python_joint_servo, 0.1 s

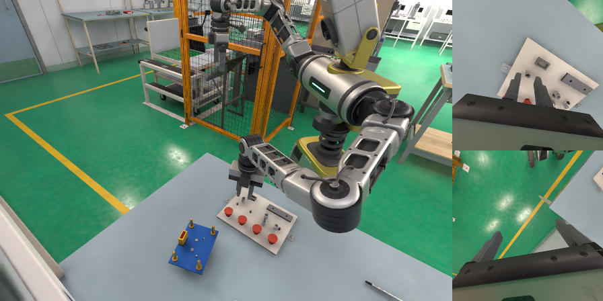R joints -19 125 36 105 -55 92 -147, 377 -317 359, 0 0 -100, 0 100 0, 110. L joints 76 39 -98 115 -107 80 -41, 359 121 52, 0 0 -100, -86 51 0, 28. Torso joints 477. Base. Camera 565 616 647, -20 -76 -61, -98 21 6
right.servo_j([-0.338, 2.188, 0.624, 1.832, -0.959, 1.604, -2.573])
right.gripper.move(0.110)
left.servo_j([1.324, 0.676, -1.712, 2.012, -1.875, 1.396, -0.723])
left.gripper.move(0.028)
torso.move(0.477)
base.move(0.000, 0.000, 0.000)

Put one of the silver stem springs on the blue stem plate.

left.servo_j([1.320, 0.674, -1.713, 2.008, -1.878, 1.391, -0.724])
